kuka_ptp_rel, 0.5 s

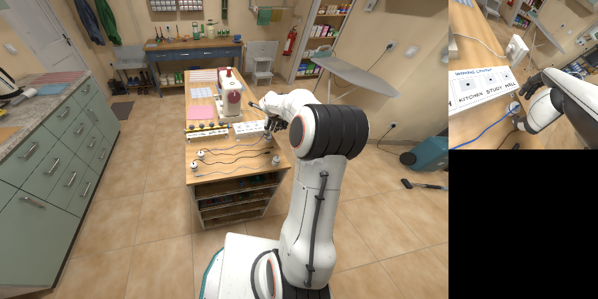R joints -6 27 91 -51 45 55, 754 -1 85, -1 0 -100, 82 -58 0, 58, tips 21 26 177, 34 106 178, 9 106 177, -14 57 94, -30 56 85. Torso joints 480. Camera 21 169 686, 67 10 -74, 16 -99 0

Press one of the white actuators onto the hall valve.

PTP_REL {A1 -0.01, A2 2.70, A3 1.43, A4 -2.57, A5 -3.67, A6 5.53}
GRIP(58.2)
